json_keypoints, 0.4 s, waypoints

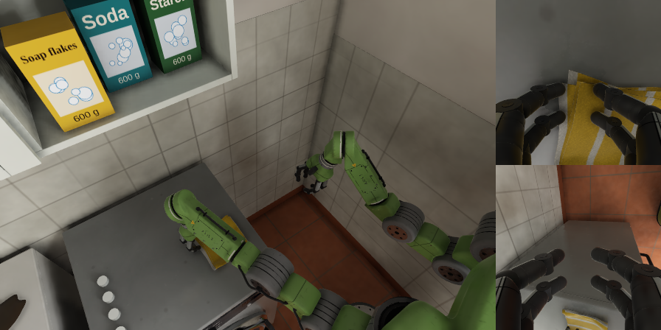R 580 -29 112, 28 17 -94, -96 2 -28, 28, tips 18 -22 147, 18 22 147, -18 22 147, -18 -22 147. L 647 385 17, 1 -8 -100, 17 -98 8, 30, tips 19 23 147, 18 -22 146, -18 -23 146, -18 23 146. Camera 158 479 1000, 53 -33 -78, -55 -83 -3
{"right": {"points": [546.4, -49.5, 224.9, 603.4, -29.3, 118.4, 557.1, -28.2, 104.8], "thumb": [18.3, -22.4, 146.6], "index": [18.4, 21.9, 146.8], "middle": [-18.4, 22.1, 146.5], "ring": [-18.4, -22.2, 146.7]}, "left": {"points": [646.0, 395.0, 136.7, 651.4, 360.9, 19.1, 643.0, 409.7, 15.1], "thumb": [18.8, 23.3, 146.5], "index": [18.4, -22.4, 146.2], "middle": [-18.4, -22.6, 146.2], "ring": [-18.4, 23.0, 146.2]}}

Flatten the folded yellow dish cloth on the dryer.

{"right": {"points": [546.6, -49.4, 224.7, 603.7, -29.3, 118.3, 557.1, -28.1, 104.6], "thumb": [18.2, -22.9, 146.7], "index": [18.4, 22.3, 146.8], "middle": [-18.4, 22.6, 146.5], "ring": [-18.4, -23.0, 146.8]}, "left": {"points": [645.6, 396.0, 135.1, 648.4, 376.5, 16.3, 645.0, 396.1, 14.7], "thumb": [18.8, 4.2, 139.3], "index": [18.4, 2.7, 136.0], "middle": [-18.4, 2.5, 136.0], "ring": [-18.4, -2.2, 136.0]}}
